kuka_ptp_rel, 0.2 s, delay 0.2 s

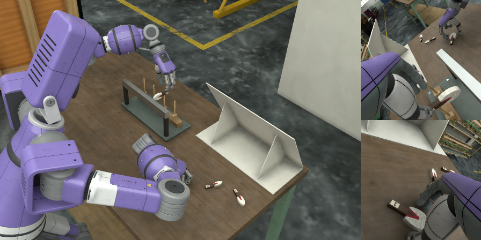R joints 102 33 -101 119 37 -98 117, 468 -94 16, 1 -1 -100, 88 -47 1, 49, tips 15 15 124, 24 79 126, 6 80 125, -10 40 67. L joints 112 49 -76 61 118 -82 -67, 586 269 184, 2 -4 -100, -20 98 -5, 31, tips 15 -24 125, 24 -70 125, 6 -70 125, -10 -40 66. Torso joints 428. Base. Camera 51 -948 1173, 33 67 -67, 90 -44 2

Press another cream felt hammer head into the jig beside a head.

L: PTP_REL {A1 0.16, A2 0.03, A3 0.08, A4 -0.04, A5 -0.01, A6 -0.22, A7 0.07}
L: GRIP(30.7)
